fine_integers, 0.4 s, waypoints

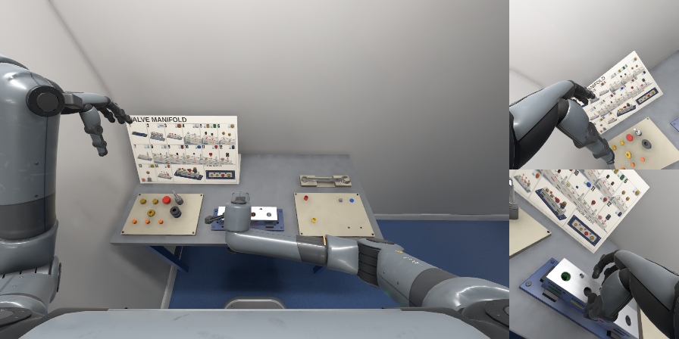R 453 64 75, 0 0 -100, 100 0 0, 16, tips 17 24 107, 26 69 109, 6 44 75, -13 40 67. L 491 356 437, 0 0 -100, -100 0 0, 96, tips 17 13 122, 29 -106 123, 6 -107 125, -18 -107 121. Base. Head 0 52. Camera 126 1 752, 62 0 -78, 0 -100 0
45299,6366,7505,-22182,-22244,64,1646,1726,2355,10729,2596,6887,10920,560,4414,7480,-1312,4040,6653,49124,35632,43659,22202,-22205,18,9600,1685,1264,12196,2906,-10599,12349,560,-10691,12459,-1799,-10702,12099,0,0,0,2,9000

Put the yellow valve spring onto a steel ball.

45117,-10214,7384,-22171,-22234,90,1617,1733,2348,10730,2621,6891,10916,560,4415,7492,-1330,4007,6623,49126,35543,43670,22213,-22213,0,9600,1684,1264,12196,2906,-10599,12349,560,-10691,12459,-1799,-10702,12099,0,-4,2,18,8995
